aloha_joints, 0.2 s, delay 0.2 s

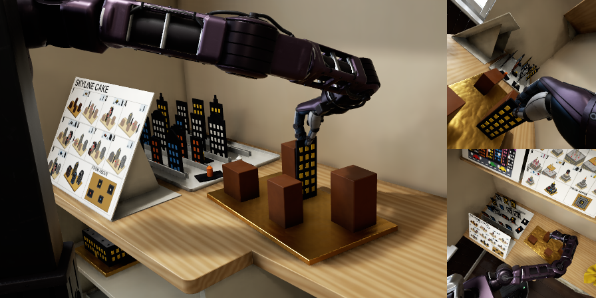R joints 114 120 -127 56 143 -73 -104, 173 -604 154, 24 9 -97, 87 41 26, 1, tips 13 32 105, 20 46 105, 6 45 105, -8 35 49, -18 34 45. Torso joints 772. Base. Camera -835 -284 486, 94 -13 -31, -16 -98 -8
[1.998, 2.097, -2.217, 0.976, 2.499, -1.282, -1.815, 0.01, 0.013, 0.032, 0.105, 0.020, 0.046, 0.105, 0.006, 0.045, 0.105, -0.008, 0.035, 0.049, -0.018, 0.034, 0.045, 0.772, 0.000, 0.000, 0.000]

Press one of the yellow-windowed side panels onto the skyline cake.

[2.007, 2.092, -2.224, 0.975, 2.498, -1.277, -1.812, 0.00, 0.013, 0.040, 0.103, 0.020, 0.044, 0.104, 0.005, 0.040, 0.103, -0.008, 0.035, 0.049, -0.018, 0.034, 0.045, 0.772, 0.000, 0.000, 0.000]
